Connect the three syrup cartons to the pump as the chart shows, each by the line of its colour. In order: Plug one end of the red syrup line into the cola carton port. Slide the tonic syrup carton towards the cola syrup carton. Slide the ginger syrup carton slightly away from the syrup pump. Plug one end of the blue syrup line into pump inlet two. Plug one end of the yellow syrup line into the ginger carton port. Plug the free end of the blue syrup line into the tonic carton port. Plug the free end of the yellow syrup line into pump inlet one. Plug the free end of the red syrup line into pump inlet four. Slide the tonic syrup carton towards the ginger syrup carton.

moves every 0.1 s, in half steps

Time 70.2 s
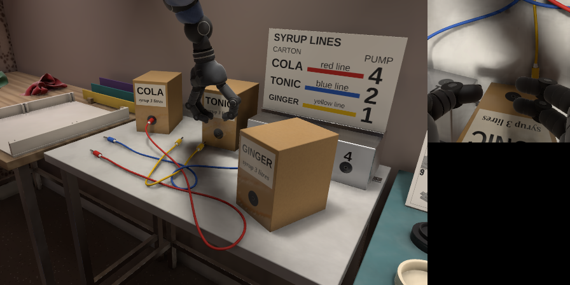C524 R504583483522598499415519549040t500468659i515530660m485531660e493459383

R430548544514494524500
R452554531512496520500
R474546517508498512500
R488534506e512530502
R492518501e505516504
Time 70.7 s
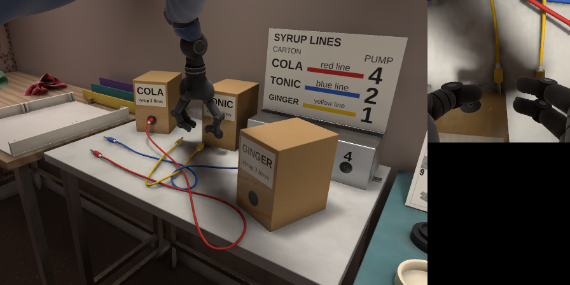C524 R490596492506599509411501546040t500468659i515530660m485531660e498470383

Re503510502
hold
hold
R498514499500494500500t500504500i500496500m500496500
R497530495500490500500t500505500i500495500m500495500
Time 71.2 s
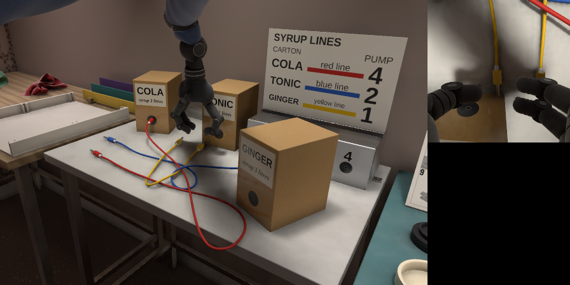C524 R489598492506599509411501545039t500469659i515530660m485530660e499471383

R497542490500486500500i500495500m500495500
R497546490500486500500t500503500i500495500m500495500
R498542493500490500500t500502500m500496500e506526505
R497534498t500503500e502522507
R497526498t500499500m500499500e502522507
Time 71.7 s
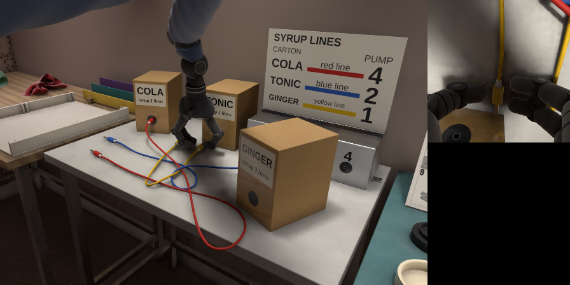C524 R489609490504599510407501536028t500474659i515524660m485523660e501477383

R497520500t500502499i500497499m500497499e503522505
R497510500t500502500i500499500m500499500e502514504
Rt500502499i500499500m500498499e500508503
Rt500501500i500502502m500501500
hold
Rt500503501i500498503m500497501
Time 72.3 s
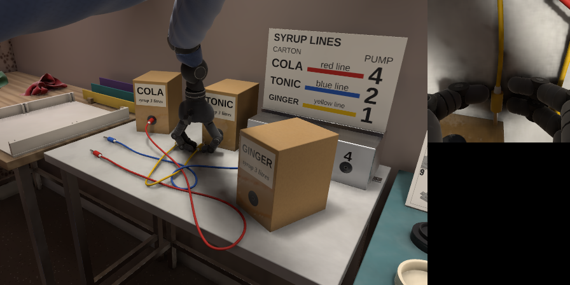C524 R489612490504599510407500536023t500476658i515521658m485522659e501479384

Rt500504501i500497502m500496501
R500502500t500504501
Rt500504500i500497501m500495500
Rt500503500i500497501m500495499
Rt500503500m500494499
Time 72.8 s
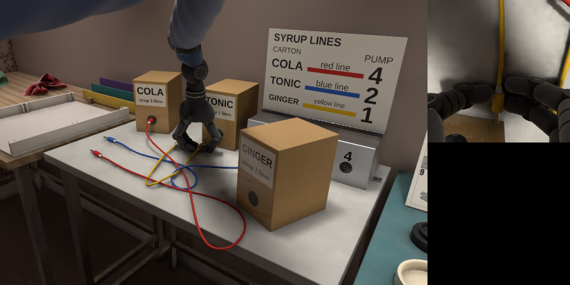C524 R489612490504599510407500536013t500481658i515516658m485517661e501479384

Rt500498501i500497502m500500499
R499500502i500497502
Rt500497500
Ri500497501
Rt500499500i500496501
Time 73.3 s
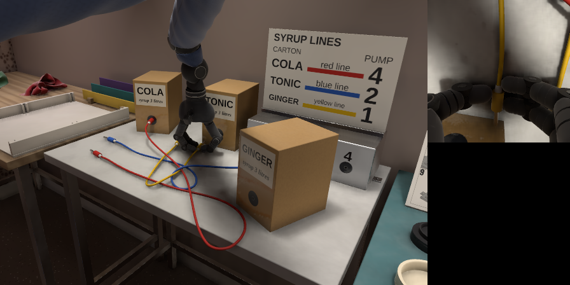C524 R489612490504599510407500536013t500479658i515512659m485517660e501479384

hold
Ri500497501
Ri500496501
hold
Rt500503499i500500501m500499499
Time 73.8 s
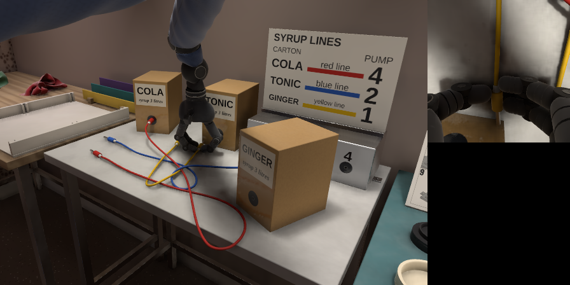C524 R489612490504599510407500536011t500479659i515508659m485517660e501479384

Rt500509497i500497498m500495498
Rt500513494i500493496m500491496
Rt500514493i500491496m500490496
Ri500491496
hold
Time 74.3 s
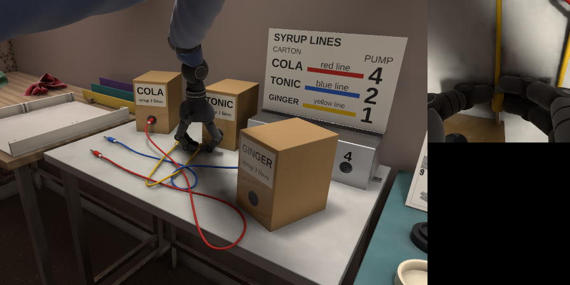C524 R489612490504599510407500536007t500483658i515509659m485515659e501479384

Rm500490496
Ri500490496
hold
R497498500
R497496500
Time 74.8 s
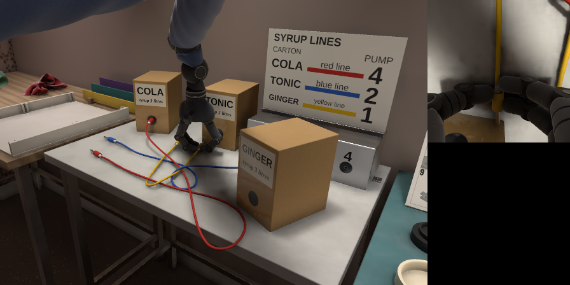C524 R489612490504599510407500536007t500482658i515508659m485515660e501479384

R497492500
R497484500t500512494m500491496
R497476500t500509496i500492497m500493497
R498468499t500510495i500492496
R498464499
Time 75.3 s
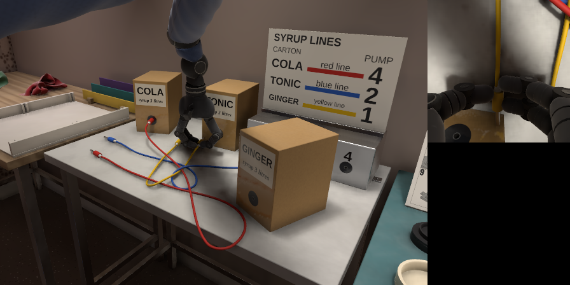C524 R489608490504599510407501536007t500482659i515509660m485515660e501476383

R497466500
R497470500
R497478500
R497486500e497494500
Re498500503
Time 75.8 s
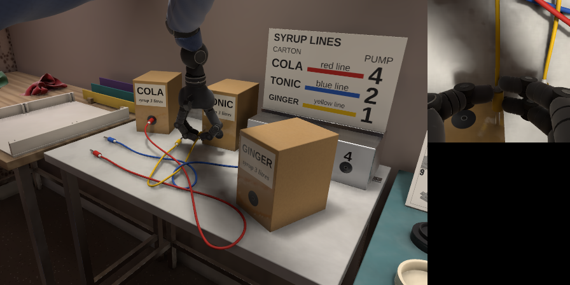C524 R489601490504599510407501536007t500482659i515509660m485515660e500472381

hold
hold
R503478490500502500500
R509456476500508500500
R520436455499516502500i500491495m500492496e515462456
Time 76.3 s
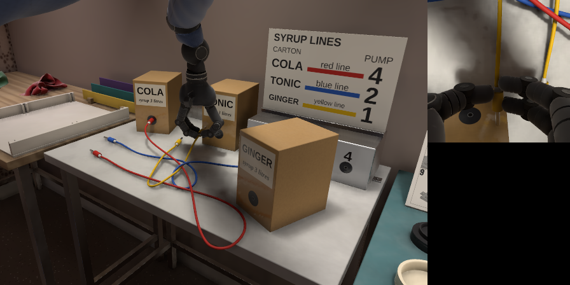C524 R491597488505599510408500539007t500482659i515509660m485515660e501469378

R528428436496522502500
R538430420496526502500
R540440414496530502500t500512494i500490495m500491496
R540462404495532503500t500513493i500489494m500490495e531482422
R532484398492534504500m500489495e532492424
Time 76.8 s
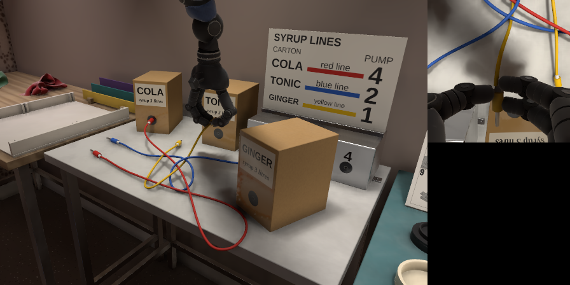C524 R500582466505600507420500560007t500483659i515509661m485515660e509459358

R514496389492536504500t500513492i500488493e535500418
R494494388495536503500e533502414
R478492386495532503500e528500413
R468494385495526503500e526500413
R471504385495520503500e525506410
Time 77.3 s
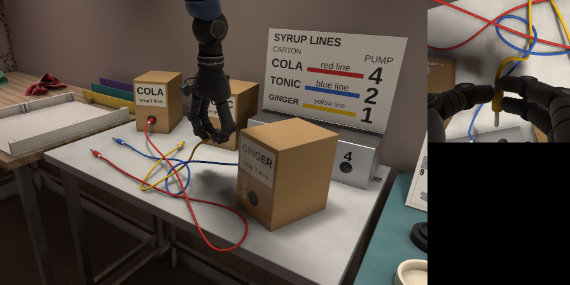C524 R499581436504600503442500581006t500483659i515509661m485514660e516458333

R482514384496516502500e526514406
R495528384498512503500e526524403
R504540386498508503500e524530402
R513548390496504502500e522536405
R521550399496502502500e518538410
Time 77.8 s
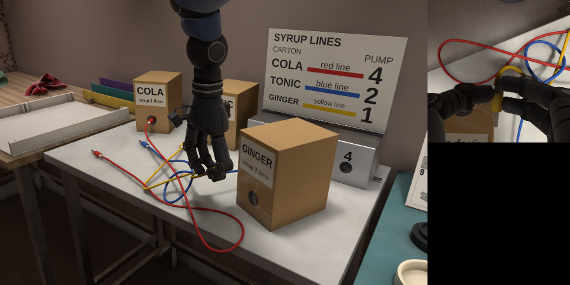C524 R499589405502600501451500587006t500483659i515509661m485514660e522464306

R527552421e516540428
R530548450e514536450
R527534476e510526475
R521520496498500499500e507518491
R509508502e504508498
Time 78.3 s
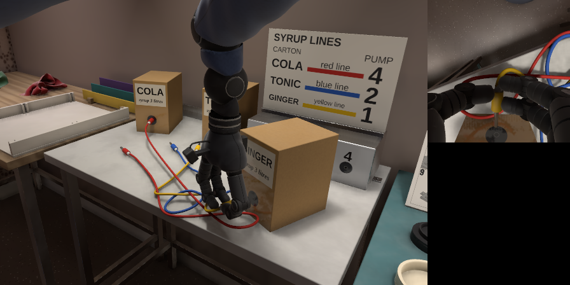C524 R506601393501600500451500587006t500483659i515509661m485514660e525471295

hold
hold
hold
hold
R505498507498496503500
